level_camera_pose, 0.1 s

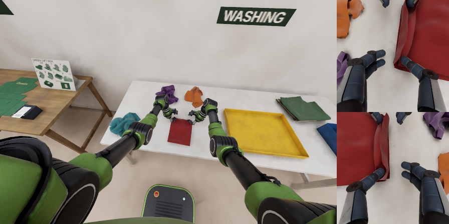R 188 814 566, -42 80 42, 13 -41 90, 37, tips 0 -27 145, 12 26 147, -12 27 147. L 58 819 589, 51 81 29, -13 41 -90, 32, tips 0 25 145, 12 -24 147, -12 -24 146. Base. Head 8 52. Camera 861, 0 79 61, 100 0 0
R547703392458580542513459590037t500500500i500500500m500500500 L515705397551581529487541410032t500500500i500500500m500500500 B500500500 E500500

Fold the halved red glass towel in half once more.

R547703391459580543512458590036t500499500 L514704397551580530487542410033m500499500
